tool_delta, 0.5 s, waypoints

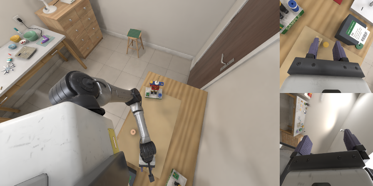R -207 -174 -398, -97 20 15, -25 -84 -48, 94. L 40 742 -209, -3 71 -70, -100 0 5, 43. Base. Head 69 67. Camera 906, 0 92 39, 100 0 0

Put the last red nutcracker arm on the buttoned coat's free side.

R500500500 L509505515498500502500 B500500500
